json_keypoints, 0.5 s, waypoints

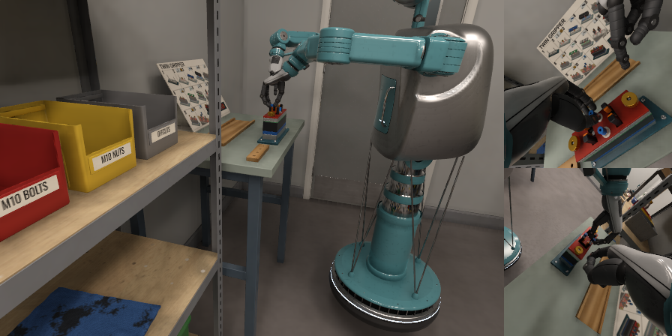R 553 -186 1014, -1 -12 -99, 16 98 -12, 0, tips 32 78 95, 29 110 122, 6 40 64. L 553 -15 981, 2 -1 -100, -99 16 -3, 8, tips 15 -36 124, 24 -58 125, 6 -59 125. Base. Camera 473 1230 1210, 11 -92 -37, -99 -13 3
{"right": {"points": [553.8, -172.5, 1132.7, 551.0, -196.2, 1014.7, 554.2, -176.6, 1012.4], "thumb": [32.5, 77.8, 94.5], "index": [28.9, 109.6, 121.6], "middle": [5.6, 40.0, 64.1]}, "left": {"points": [549.7, -14.2, 1101.4, 538.9, -13.0, 981.1, 566.3, -17.3, 981.8], "thumb": [14.8, -35.6, 124.1], "index": [23.9, -58.2, 125.1], "middle": [5.9, -58.5, 125.1]}, "base": [0.0, 0.0, 0.000]}

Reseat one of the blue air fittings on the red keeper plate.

{"right": {"index": [29.0, 109.8, 121.5], "middle": [5.7, 39.4, 64.6]}, "left": {"points": [546.2, -8.6, 1123.1, 532.9, -6.8, 1002.8, 563.4, -11.6, 1003.4], "thumb": [14.8, -34.6, 124.1], "index": [23.8, -59.5, 125.0], "middle": [5.9, -59.5, 125.1]}, "base": [-0.2, 0.0, 0.000]}
